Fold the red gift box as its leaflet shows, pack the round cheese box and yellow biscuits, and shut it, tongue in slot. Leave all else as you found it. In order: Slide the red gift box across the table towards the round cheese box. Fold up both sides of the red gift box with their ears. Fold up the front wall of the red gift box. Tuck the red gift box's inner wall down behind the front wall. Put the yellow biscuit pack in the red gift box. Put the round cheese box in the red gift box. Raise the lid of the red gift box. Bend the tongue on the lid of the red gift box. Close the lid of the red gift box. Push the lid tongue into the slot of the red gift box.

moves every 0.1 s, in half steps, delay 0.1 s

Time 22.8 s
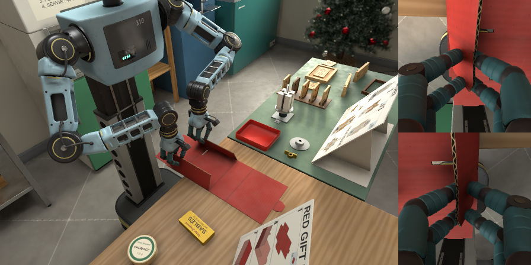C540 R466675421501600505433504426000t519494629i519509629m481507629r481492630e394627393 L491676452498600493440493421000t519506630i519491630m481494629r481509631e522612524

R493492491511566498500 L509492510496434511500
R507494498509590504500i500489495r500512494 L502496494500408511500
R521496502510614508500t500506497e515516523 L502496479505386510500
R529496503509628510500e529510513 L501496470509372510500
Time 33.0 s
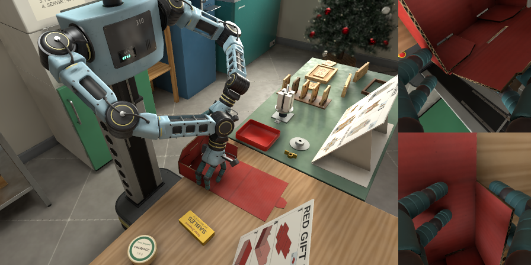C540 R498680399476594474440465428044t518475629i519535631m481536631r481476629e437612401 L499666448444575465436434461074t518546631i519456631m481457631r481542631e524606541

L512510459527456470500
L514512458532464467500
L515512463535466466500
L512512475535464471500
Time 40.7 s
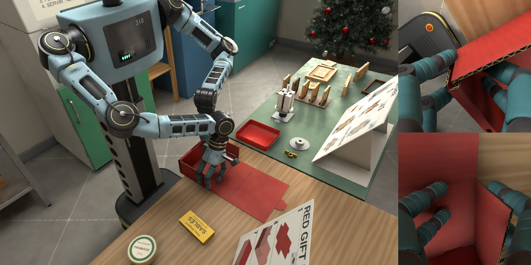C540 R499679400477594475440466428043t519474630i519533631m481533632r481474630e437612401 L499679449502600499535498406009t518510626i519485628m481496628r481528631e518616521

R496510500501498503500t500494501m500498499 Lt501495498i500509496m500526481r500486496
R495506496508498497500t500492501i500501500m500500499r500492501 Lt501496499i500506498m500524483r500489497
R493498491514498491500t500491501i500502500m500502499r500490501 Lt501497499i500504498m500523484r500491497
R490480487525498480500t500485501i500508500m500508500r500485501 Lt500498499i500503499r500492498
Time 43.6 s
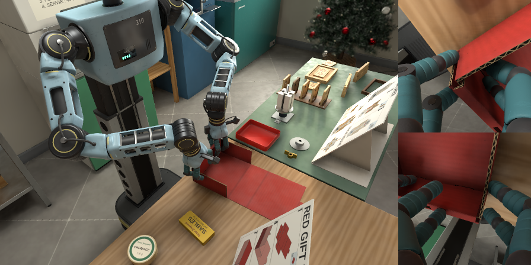C540 R491669402513595529452532418048t519469631i519533631m481531631r481469631e406615383 L508679442503600499535498406007t518510628i519487627m481503629r481530631e519614515

Lt501492496i500503499m500517490r500482495
R502524505r500502502 Lt501490495i500506498m500519488r500479493
R502522505495500502500 Lt501488494i500509497m500521486r500476492
Ri500498499r500503503 Li500508497
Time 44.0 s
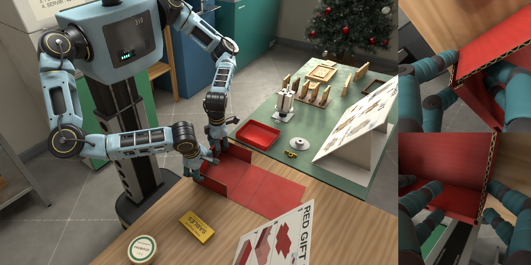C540 R491670402514594531453534418047t519469631i519532631m481531631r481467629e405616383 L507679442503600499535498406008t518510628i519486627m481503629r481530631e519614515

hold
Rr500504504 Li500506498
hold
Ri500497500r500505504
Lt500492496i500503499m500518489r500480494
R502524507 Lt500496498i500496501m500512493r500487496
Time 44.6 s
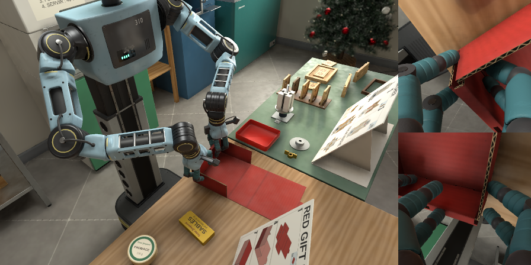C540 R491669401514594532454535419047t519469631i519532631m481531631r481467631e406616383 L507679442503600499535498406007t518510628i519487627m481503629r481530631e519614515

Rr500505503 Lt500499500i500491502m500508496r500492498
Rr500506503 Lt501500501i500489503m500505499r500496499
L500500500t501501501i500490502m500502500r500498499
Ri500497500 Lt501502501i500492502m500500501r499500500
Rr500506502 Li500493501r499500500
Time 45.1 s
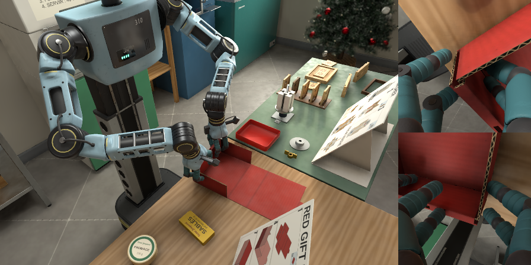C540 R491669401514594532454535419047t519469631i519532631m481531631r481467632e406616383 L507679442503600499535498406018t519512629i519477630m481502630r481532631e519614515

Lt500503501r500501500
Rr500507502 Li500496500m499500500r500502500
Rr500507502 Lt500502501i500497500m500502499
Rr500507501 Li500497500m500501499
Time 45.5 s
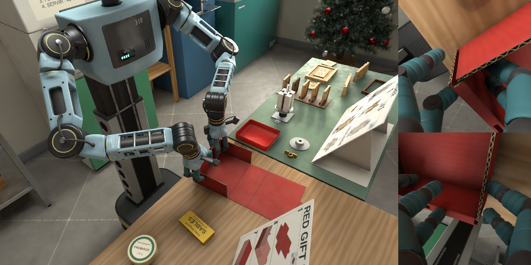C540 R491669401514594532453535419046t519469631i519531631m481531631r481468632e406616383 L507679442503600499535498406027t519514630i519471631m481501631r481534631e519615515

Lt500501500r500501500
L505502504t500499500i500500501r500499500
hold
Rr500507501 Li500501500r500499500
hold
Rr500508501
Rr500508501
Rr500508500 Li500499500
hold
R503524510i500497499
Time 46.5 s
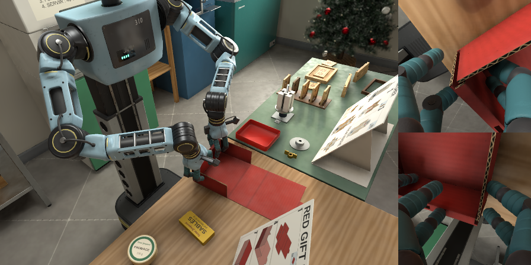C540 R491670402514594532453535419046t519469631i519531631m481531631r481468631e406616383 L507679442503600499535498406029t519514631i519469631m481502630r481535631e519614515

R505524510
R504526512r500509501
hold
hold
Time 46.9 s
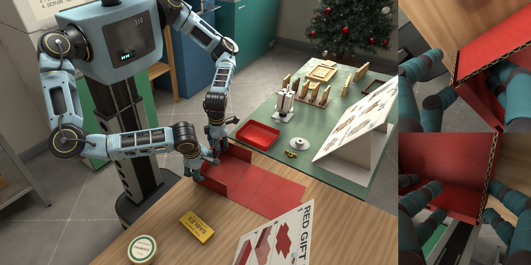C540 R491670402514594532453535419048t519469631i519533631m481531631r481469630e406616383 L507679442503600499535498406029t519514631i519469631m481501630r481535631e519614515

hold
Ri500495500r500507502
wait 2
Ri500494500r500506503 Lt500497499i500505500m500504498r500495500
Lt500494498i500511499m500510495r500489499
R500526506 Lt500491496i500515497m500514492r500484497
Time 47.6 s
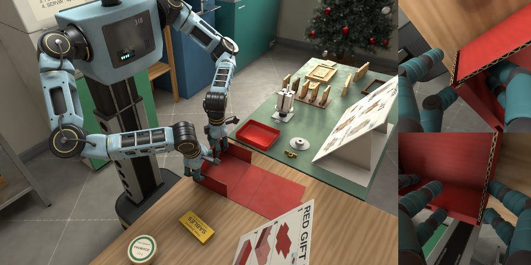C540 R491669402514594532453535419048t519469631i519532631m481531631r481470630e406616383 L507679442503600499535498406027t519514630i519471631m481502630r481534631e519614515

Ri500494500r500505503
Lt500493497i500509497m500514491r500485497
Lt500493497i500506498m500517489r500483496
Lt500492496i500507497m500519487r500480495
R501528509 L502500501t500491497m500520487r500479495
